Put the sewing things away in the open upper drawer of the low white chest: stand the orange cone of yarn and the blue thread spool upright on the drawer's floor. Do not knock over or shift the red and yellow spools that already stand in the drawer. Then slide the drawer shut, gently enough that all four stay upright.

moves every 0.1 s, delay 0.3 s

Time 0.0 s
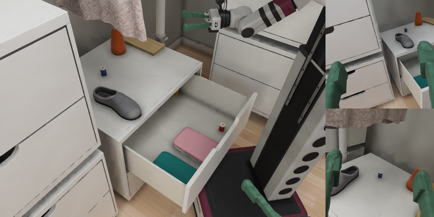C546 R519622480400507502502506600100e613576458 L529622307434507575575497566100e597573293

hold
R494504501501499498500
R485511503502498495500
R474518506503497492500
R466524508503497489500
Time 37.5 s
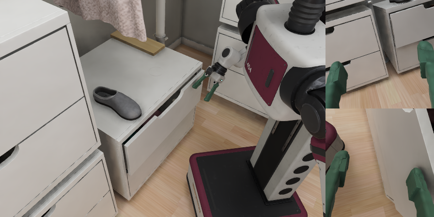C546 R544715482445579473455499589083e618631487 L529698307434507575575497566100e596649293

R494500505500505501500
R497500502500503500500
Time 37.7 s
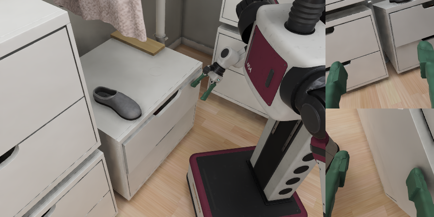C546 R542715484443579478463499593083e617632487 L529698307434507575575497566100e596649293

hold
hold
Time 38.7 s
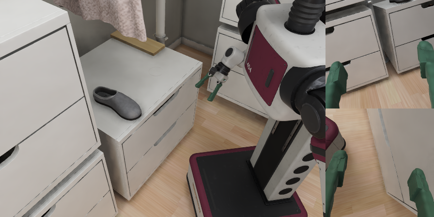C546 R550715482446579471450498587091e620630486 L529698307434507575575497566100e596649293

R515501496500489499500
R511500497500493500500
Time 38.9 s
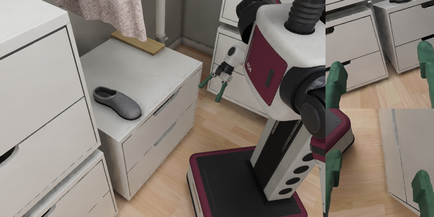C546 R556715480451580465440498580100e621628486 L529698307434507575575497566100e596649293

R506500499500496500500
hold
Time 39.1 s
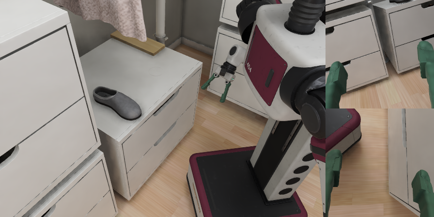C546 R560715479455580461432498573100e622627486 L529698307434507575575497566100e596649293

hold
hold
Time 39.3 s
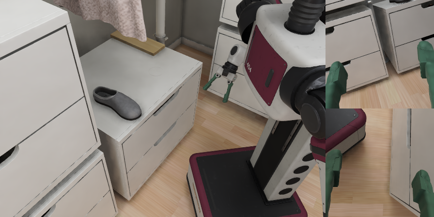C546 R562715478457580459429498570100e622626486 L529698307434507575575497566100e596649293

hold
hold
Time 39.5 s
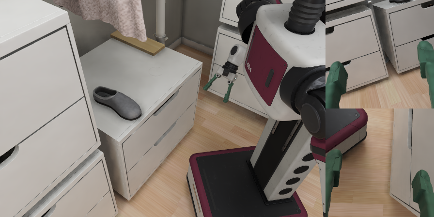C546 R562715478457580458428498570100e622626487 L529698307434507575575497566100e596649293

hold
hold
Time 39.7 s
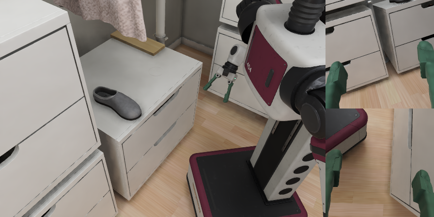C546 R562715478457580458429498570100e622626487 L529698307434507575575497566100e596649293

hold
hold
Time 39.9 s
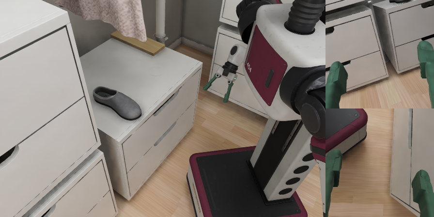C546 R562715478457580458429498570100e622626487 L529698307434507575575497566100e596649293

hold
hold
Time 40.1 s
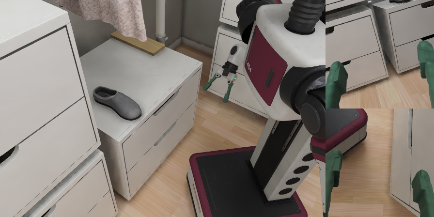C546 R562715478457580458429498570100e622626487 L529698307434507575575497566100e596649293

done
